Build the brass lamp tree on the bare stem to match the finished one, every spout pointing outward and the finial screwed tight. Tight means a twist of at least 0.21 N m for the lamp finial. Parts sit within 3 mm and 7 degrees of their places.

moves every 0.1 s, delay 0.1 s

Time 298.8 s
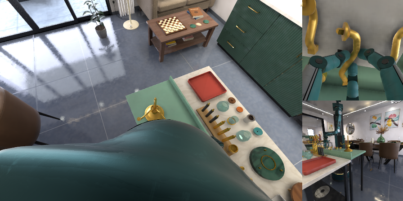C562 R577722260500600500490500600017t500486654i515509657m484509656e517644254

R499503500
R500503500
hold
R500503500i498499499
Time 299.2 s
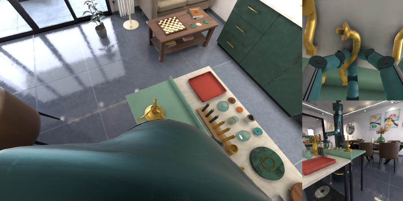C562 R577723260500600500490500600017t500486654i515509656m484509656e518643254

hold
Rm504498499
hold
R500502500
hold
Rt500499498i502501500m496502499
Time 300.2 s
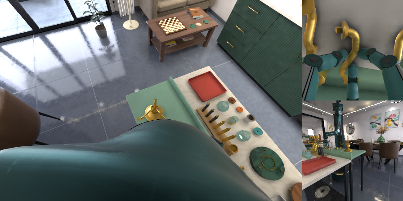C562 R577723260500600501490499600024t500481653i517510655m481511655e518643254

Rt500492501i505503502
Ri502501502m500500499
Ri499500501m502499498
Ri498499501
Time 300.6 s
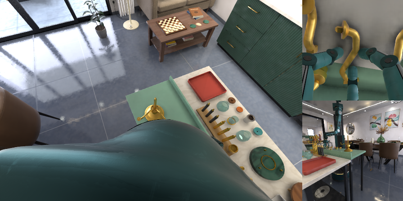C562 R577723260500600501490499600031t500473653i517510656m478513654e518643254

Ri498499501
Ri498499501
Ri500500501
Ri501501500
Ri503502500
R500501500i504502500
R500499500i505503501
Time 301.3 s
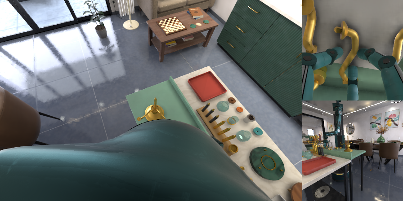C562 R577723260500600501490499600029t500473654i516509656m480512652e518643254

R499495500
R499491500i502501501
R500488500500501499500t500502500i501500499
R500488500500503499500t500503499i503502499
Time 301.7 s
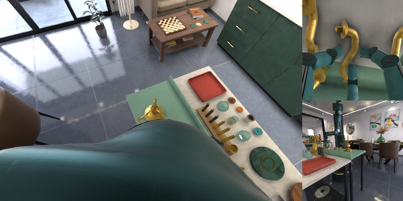C562 R577720260500600500490500600033t500473654i521512657m480512652e516644254

R500492500501506498500t500503499
R500496500502509498500
R501498500503511497500i501500499
R501497500503513496500t500501500
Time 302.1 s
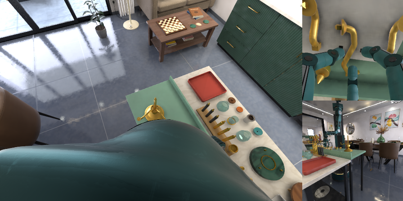C562 R577718260503600502498498600033t500476653i523513656m480512652e516644253

R501497500504516495500
R501496501504518495500i499499499
R502497501505518495500i499499499
R502498501505518494500i499499499
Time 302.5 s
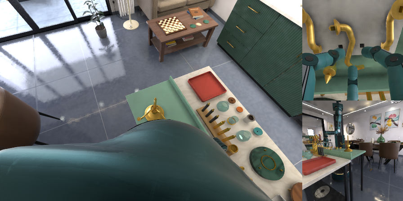C562 R578716260510599506519493598032t500476653i523513655m480512652e515644253

R502499501505517494500i499499499
R503498501505518495500i499499499
R504498501505518495500
R504499502505518495500
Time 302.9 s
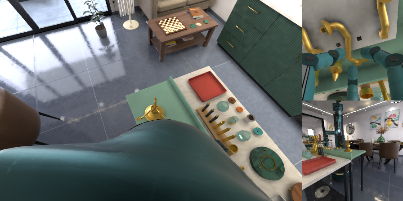C562 R579715261520598509543483589030t500476653i521512653m480512652e513644252

R503500502505517496500
R504499502505518496500
R505499502505518496500
R505499503505518496500
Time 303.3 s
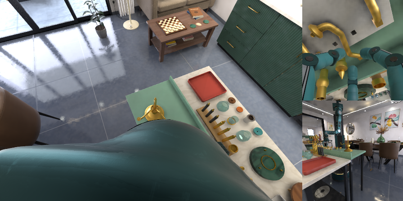C562 R581715261529595509562474574030t500476653i520512653m480512652e513644251

R505500503505518497500
R504500502505518497500
R504500501505518498500
R504500502505518498500
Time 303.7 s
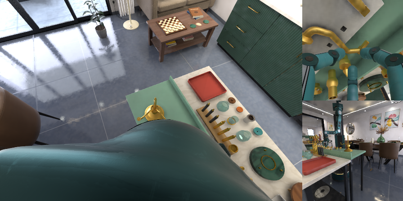C562 R583715262536593507579465550030t500476653i520512653m480512652e513644251

R505500502505518499500
R505501502505519499500
R505501501505519500500
R504500501504519501500
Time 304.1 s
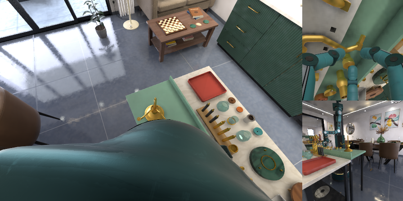C562 R585715263539592504588461529030t500476653i520512653m480512652e515644251

R504500501504518501500
R504500501504518502500
R504501500504519503500
R504501500504519503500
